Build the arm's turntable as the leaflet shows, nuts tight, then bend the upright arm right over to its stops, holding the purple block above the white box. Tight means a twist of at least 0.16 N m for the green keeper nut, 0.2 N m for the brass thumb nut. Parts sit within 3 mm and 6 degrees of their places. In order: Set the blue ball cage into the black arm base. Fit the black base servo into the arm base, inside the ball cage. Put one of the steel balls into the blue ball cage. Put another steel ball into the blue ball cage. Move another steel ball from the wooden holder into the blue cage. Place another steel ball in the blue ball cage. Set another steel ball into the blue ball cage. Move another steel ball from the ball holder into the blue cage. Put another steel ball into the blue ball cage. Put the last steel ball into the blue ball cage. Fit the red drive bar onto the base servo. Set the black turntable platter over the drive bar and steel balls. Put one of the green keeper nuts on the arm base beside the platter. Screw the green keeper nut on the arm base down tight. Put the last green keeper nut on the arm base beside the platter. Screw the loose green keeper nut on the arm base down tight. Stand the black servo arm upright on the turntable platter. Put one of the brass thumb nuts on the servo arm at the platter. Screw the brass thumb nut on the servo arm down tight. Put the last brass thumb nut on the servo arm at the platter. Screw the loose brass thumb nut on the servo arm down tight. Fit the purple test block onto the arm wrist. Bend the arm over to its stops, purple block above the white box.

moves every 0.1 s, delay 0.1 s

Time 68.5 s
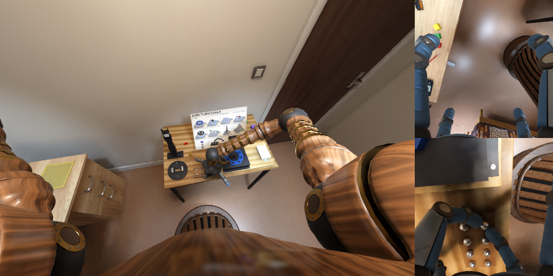C557 R509744335500600500437500422013t500485662i644500660m500517662r358500661e594614345 L336642200500600500519500598195t500610679i610500679m500390679r390500679e351567302

Rt500499501m500499501
Rt500501498i501500499m500497497r497500497
Rt500504496i498500502m500494494r501500501
Rt500506495i494500505m500492493r505500504
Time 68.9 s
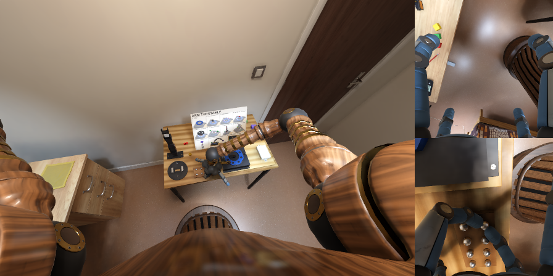C557 R509744335500600500437500422010t500485662i643500661m500515662r359500662e594614345 L336642200500600500519500598195t500610679i610500679m500390679r390500679e351567302

Ri491500507m500492495r507500506
R501500499t500505497i491500507r508500506
Ri494500504m500493496r507500505
Ri497500502r505500503
